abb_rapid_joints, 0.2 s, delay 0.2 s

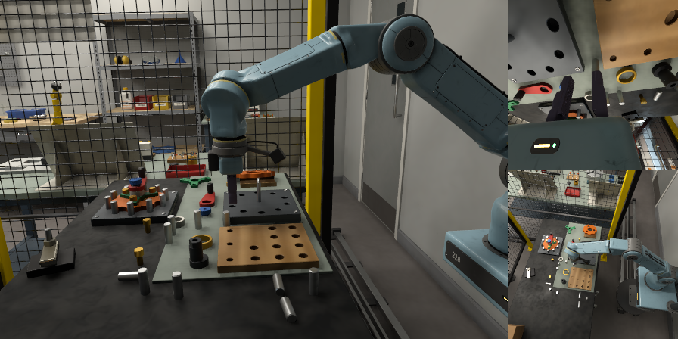R joints 1 46 2 65 -25 81 -22, 695 1 71, 0 0 -100, -1 100 0, 30. Torso joints 586. Base. Camera 685 692 318, -5 -96 -27, -100 6 -3
MoveAbsJ [1.0,46.3,2.3,65.4,-25.1,81.0,-22.4], vmax, fine, tool0;
g_MoveTo 29.7;
Set_torso [586.0];
Set_base [0.0,0.0,0.0];

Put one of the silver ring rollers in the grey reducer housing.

MoveAbsJ [-0.1,49.7,2.2,60.5,-25.5,82.6,-22.1], vmax, fine, tool0;
